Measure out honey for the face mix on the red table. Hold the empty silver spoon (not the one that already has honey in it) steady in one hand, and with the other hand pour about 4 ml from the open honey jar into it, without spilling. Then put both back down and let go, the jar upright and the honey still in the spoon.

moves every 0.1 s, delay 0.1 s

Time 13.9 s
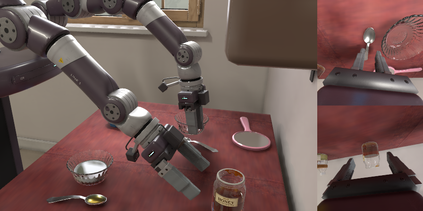C522 R525599381574562475532500595094e427525414 L531605449514599491552500586032e472511484

hold
hold
hold
L498498501
L498497501
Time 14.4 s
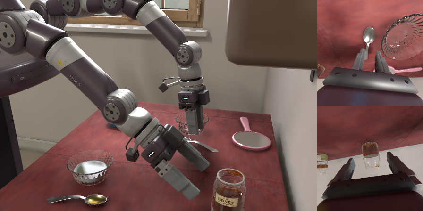C522 R525600381574562475532500595094e426526414 L532605449514599491552500586032e472511484

hold
hold
hold
Re502498499 L499504498
L499510495
L500515493
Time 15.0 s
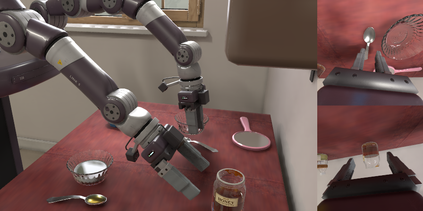C522 R525599381574562475532500595094e427526414 L531605448514599491552500586032e472512483

L500517494
L500514497
L499510499
hold
L499501501
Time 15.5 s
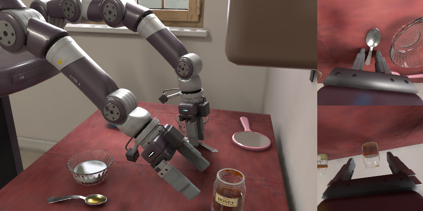C522 R525599381574562475532500595094e427525414 L532613445514599491552500586032e472520482

hold
L499499501500500499468
hold
L499499501500500500500
L499499501
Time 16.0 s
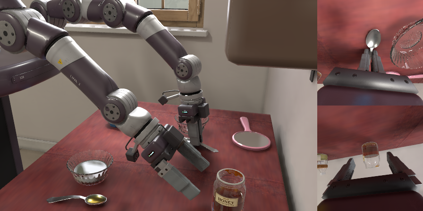C522 R525599381574562475532500595094e427525414 L532614445515598491552500586012e472520481

hold
hold
L498491501500499500500
L497483501500498500500
L490481500500492500500
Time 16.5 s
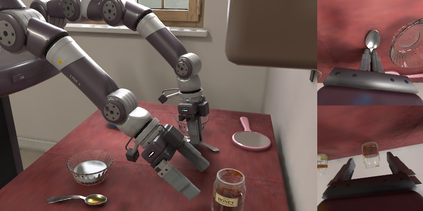C522 R525600381574562475532500595094e427525414 L532611445515598491551500586009e472519482

L482486500500485500500
L478492500500481500500
L477496500500479500500
L475498500500478500500
L475499501500478501500
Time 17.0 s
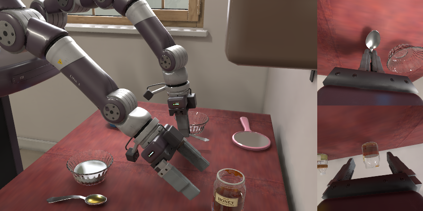C522 R525599381574562475532500595094e427525414 L521607445518598496521500598009e468507479

L475499501500478501500
L475499500501478500500
L475499500501478500500
L475499500500478500500
L475499501500478500500
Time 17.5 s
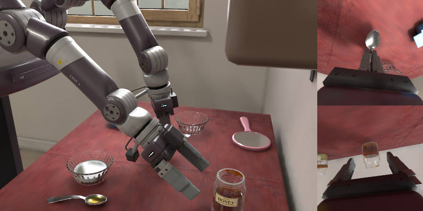C522 R525599381574562475532500595094e427526414 L508607445517598504478500598009e461501475

L475499501500478500500
L475499500500477500500
L475499500500477500500
L475499500500478501500
L475500500499478501500
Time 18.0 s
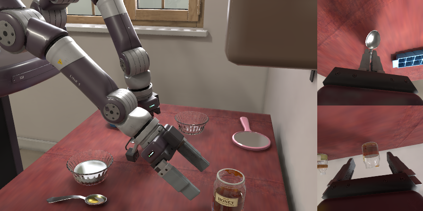C522 R525599381574562475532500595094e427526414 L494607444514598511440500580009e455497471

L476501500500479500500
L478504501500482500500
L485510501500488500500
L491514501500493500500
L496514501
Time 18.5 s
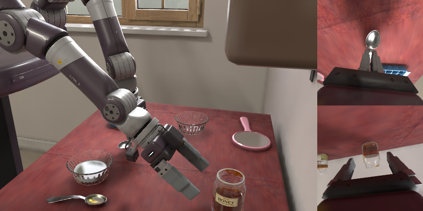C522 R525599381574562475532500595094e427526414 L484610444510598515417500556009e451497468

L499510500
L500504501499500500500
L499500501
hold
hold
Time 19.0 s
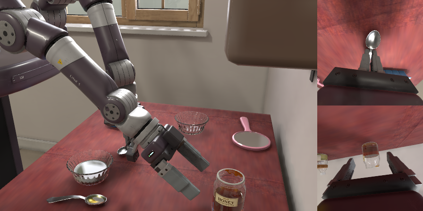C522 R525599381574562475532500595094e427526414 L483614444510599514417500555009e451501467

L500499501500500500528
hold
hold
hold
L499498501
L499490500
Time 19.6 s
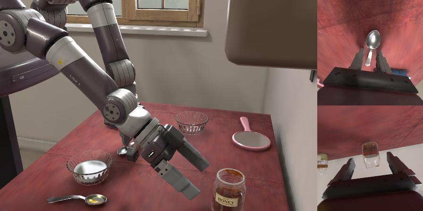C522 R525599381574562475532500595094e427526414 L483614444509599514417500555037e451501467

L499483500
L499487500
L499495501
R500499502 L499498501499500501500
R504500505501502499500e514487499 L500490502493500505500e501500501
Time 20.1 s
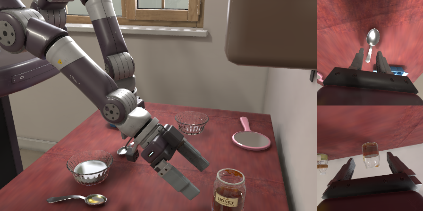C522 R525599381574562475532500595094e427526414 L483609444510599514417500555037e450497468

R503499505500506499500 L500481503485500510500
R500497505499511500500 L501484505479500514500
R499497506499515501500 L502492506477500516500
R500498506500513501500 L502497505476500517500
R500500505500509501500 L503497504477499516500
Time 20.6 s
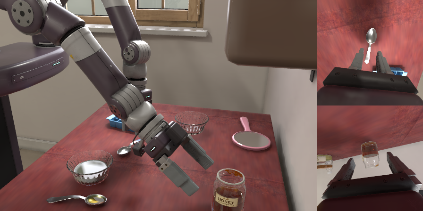C522 R526599383570561463546500589094e438515416 L483603445491599487417500555037e457491479

R500500503500506500500 L503497503481499512500
L502497502486500508500
L500498501492500504500
hold
hold
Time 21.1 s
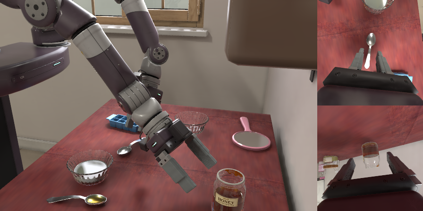C522 R527599384566562457555500584094e442513418 L485602446473587458417500555037e465496490

L499499501
hold
hold
L498500501
Le505500498
hold
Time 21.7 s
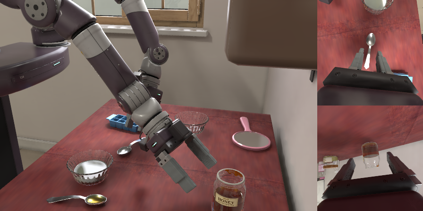C522 R527599384566562457555500584094e442513418 L485603447473587458416500555037e465496490

L500499501
hold
R501500499 L499503501
R506503496 L500510502
R513508491 L500516503
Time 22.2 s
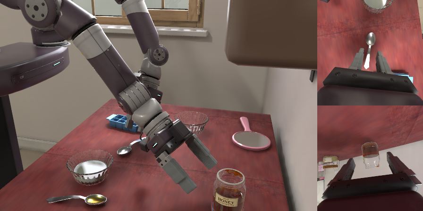C522 R527600384566562457555500584094e442513418 L485604447473587458417500555037e466496490

R520512485 L500520503
R524513482 L500519503500499500500
R523511483 L500514502
R519506487 L499507501
R514503490 L499502501500500500500
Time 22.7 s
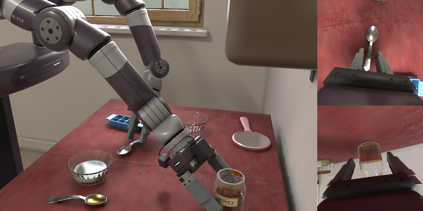C522 R540607376566562457555500584094e450524413 L485613448473587458416500554037e469504490

R508501494
hold
R500498500 L499499500
hold
hold
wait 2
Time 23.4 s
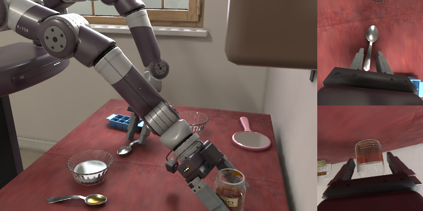C522 R543608373566562457555500584094e452528411 L485614448473587458416500555037e469505489

L500499500
hold
hold
R499499500500499500460 L499499500500500500485
R499499500500499500460
R498499501500500500460 L499500500
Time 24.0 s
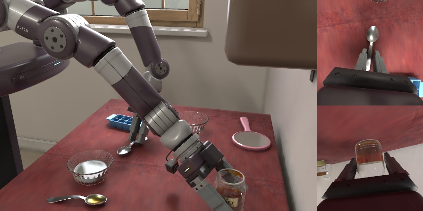C522 R543608373566562457554500584070e452528411 L485614448473587458416500555022e469505489

R498499501500500500490
R499499501500500500490
R499499501500500499490 L500499501
hold
hold
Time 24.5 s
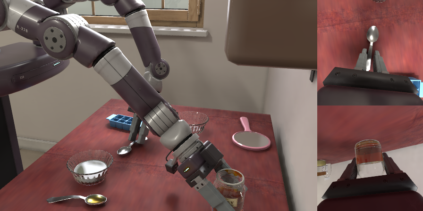C522 R543608373566561457554500584070e452528411 L485614448473587458416500555022e469505489

L499499501500500500477
R499499501500500500500
hold
hold
hold
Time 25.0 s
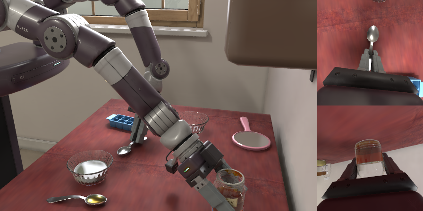C522 R543608373566562457554500584070e452528411 L485614448472587458416500555012e469505489

hold
R499490500 L499492500
R497480501500500500500 L499484499
R488469505497497502500 L500475496500498500500
R475467512493494504500 L501469490500495500500
R463472517490491506500 L502470479499491500500
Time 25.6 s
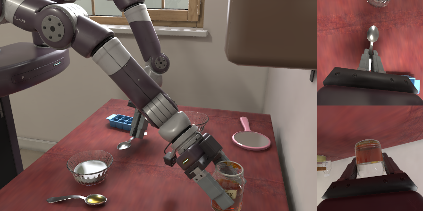C522 R541601374566562458552502585070e451520412 L486608447473587458415500553012e467500490

R454482521488489509500 L504476471499488500500
R451488521487488510500 L504484473499489500500
R452490521486487510500 L503490481499492500500
R452490522486487510500 L502495490499496500500
R452490522486488509500
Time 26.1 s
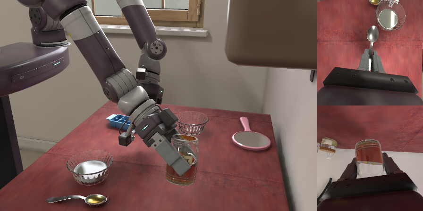C522 R517592385566562458530529591069e437500418 L488597434481586453407500537012e462493485

R452490523486488509500e474480513
R452490523486487510500e475480513 Le499501500
R453490522485487510500
R458490521484489510500
R471493519482492510500
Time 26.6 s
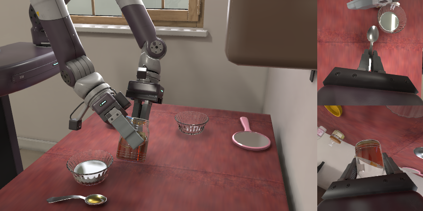C522 R490587397566562458501555583069e423487425 L488596433481586453407500537012e462493485

R485494515480495509500
R494496512481498507500
R500496509483500505500
R501496507487500504500
R500497505491500503500
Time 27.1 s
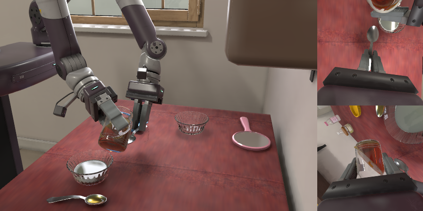C522 R482584404561554443485579559069e426487435 L488596433481586453407500537012e462493485

R500497503495500501500
hold
hold
hold
hold
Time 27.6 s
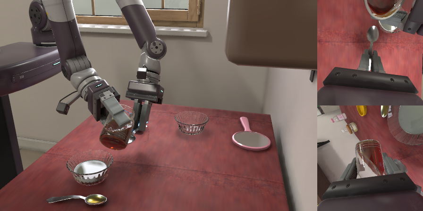C522 R483584405560551438483584552069e427488438 L488596433481586453407500537012e462493485

hold
hold
hold
hold
hold
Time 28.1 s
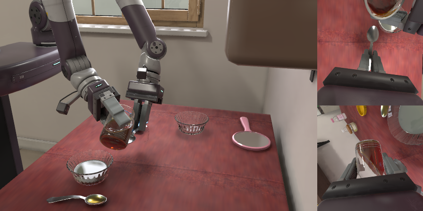C522 R483584405560551438483583552069e427488438 L488596433481586453407500537012e462493485

hold
R499499501499500500500
hold
hold
R499498500
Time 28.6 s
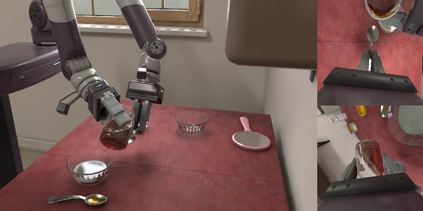C522 R483584405560550438483584552069e428488438 L488596433481586453407500537012e462493485

hold
hold
hold
hold
hold
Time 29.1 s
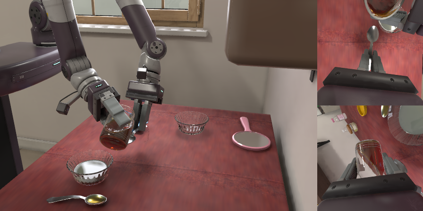C522 R483584405560550438483584552069e428488438 L488596433481586453407500537012e462493485

hold
hold
hold
hold
hold
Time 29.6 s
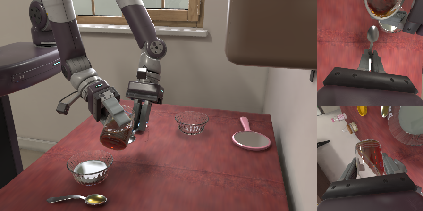C522 R483584405560550438483584552069e428488438 L488596433481586453407500537012e462493485

hold
hold
hold
hold
hold
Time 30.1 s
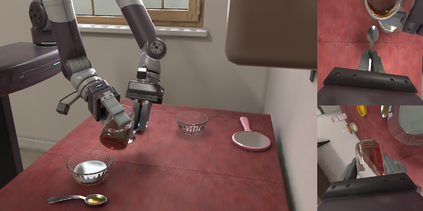C522 R483584405560550438483584552069e428488438 L488596433481586453407500537012e462493485

hold
hold
hold
hold
hold
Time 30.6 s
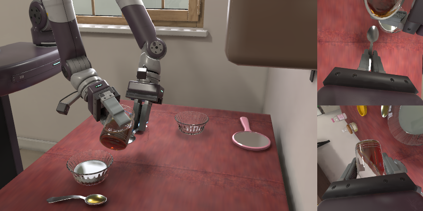C522 R483584405560550438483584552069e428488438 L488596433481586453407500537012e462493485

hold
hold
hold
hold
hold
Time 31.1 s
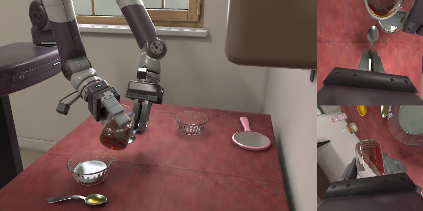C522 R483584405560550438483584552069e428488438 L488596433481586453407500537012e462493485

hold
hold
hold
hold
hold
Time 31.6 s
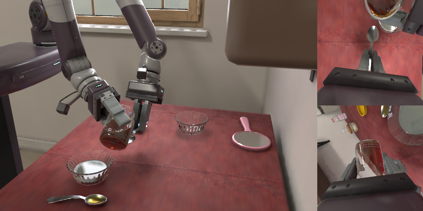C522 R483584405560550438483584552069e428488438 L488596433481586453407500537012e462493485

hold
hold
hold
hold
hold
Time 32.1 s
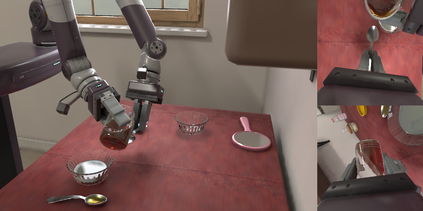C522 R483584405560550438483584552069e428488438 L488596433481586453407500537012e462493485

hold
hold
hold
hold
hold
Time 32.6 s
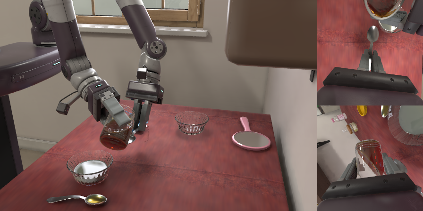C522 R483584405560550438483584552069e428488438 L488596433481586453407500537012e462493485

hold
hold
hold
hold
hold
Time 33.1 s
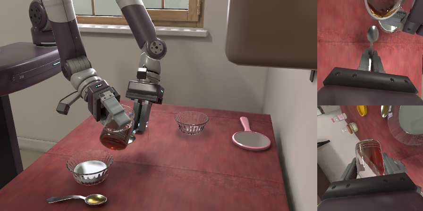C522 R483584405560550438483584552069e428488438 L488596433481586453407500537012e462493485

hold
hold
hold
hold
hold
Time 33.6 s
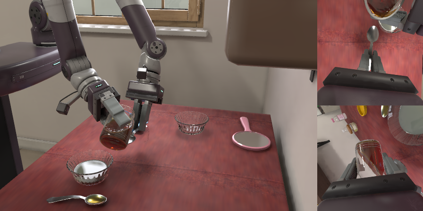C522 R483584405560550438483584552069e428488438 L488596433481586453407500537012e462493485

hold
hold
hold
hold
hold
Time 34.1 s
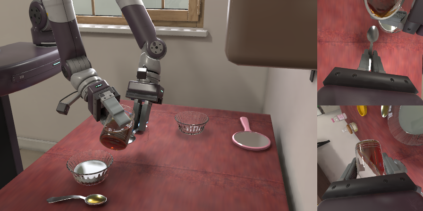C522 R483584405560550438483584552069e428488438 L488596433481586453407500537012e462493485

hold
hold
hold
hold
hold
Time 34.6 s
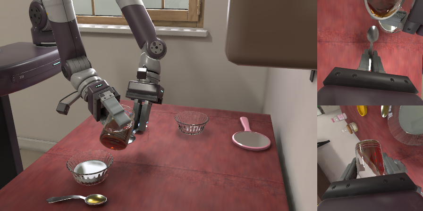C522 R483584405560550438483584552069e428488438 L488596433481586453407500537012e462493485

hold
hold
hold
hold
hold
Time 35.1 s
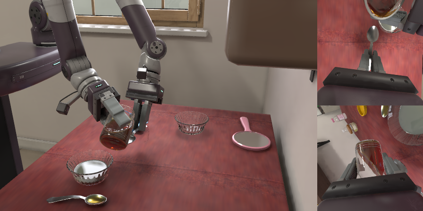C522 R483584405560550438483584552069e428488438 L488596433481586453407500537012e462493485

hold
hold
R501498504497500501500
R502497507494500502500
R501497505492500502500
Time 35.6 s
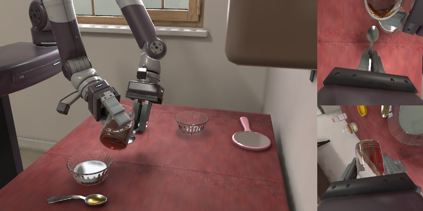C522 R483584405560550438483584551069e428489439 L488596433481586453407500537012e462493485

R499497502493500502500
R498498500495500502500
hold
hold
hold
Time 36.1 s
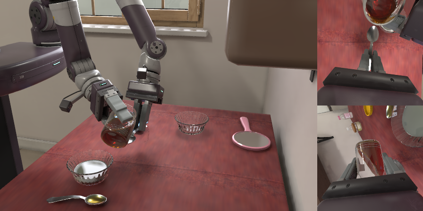C522 R483583407558545432480589542069e430491442 L488596433481586453407500537012e462493485

hold
hold
hold
hold
hold
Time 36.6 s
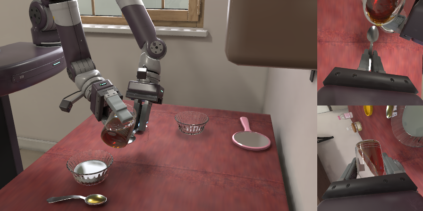C522 R483583407558545432480589542069e430491442 L488596433481586453407500537012e462493485

hold
hold
hold
hold
R499498501499500500500
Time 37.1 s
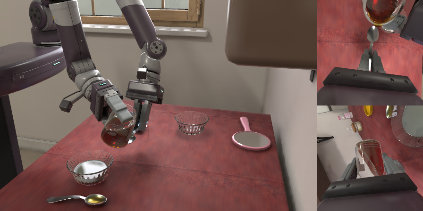C522 R483583407558545432480589542069e430491442 L488596433481586453407500537012e462493485

R499498501498500500500
hold
hold
hold
hold
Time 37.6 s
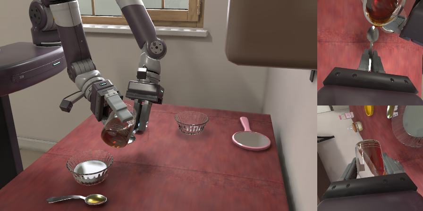C522 R483583407558544432480589540069e430491442 L488596433481586453407500537012e462493485

hold
hold
hold
hold
hold
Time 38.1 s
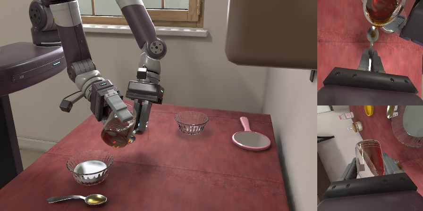C522 R483583407558544432480589540069e430491442 L488596433481586453407500537012e462493485

hold
hold
hold
hold
hold
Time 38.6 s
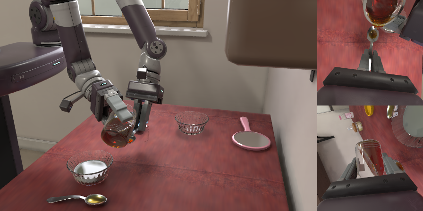C522 R483583407558544432480589540069e430491442 L488596433481586453407500537012e462493485

hold
hold
hold
R500499501505500498500
R500500502510500496500
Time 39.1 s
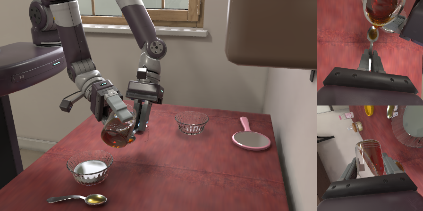C522 R483583407558544432480589540069e430491442 L488596433481586453407500537012e462493485

R499500502512500496500
R499500502513500496500
R500500503511500497500
R500500503509500497500
R500500503507500498500
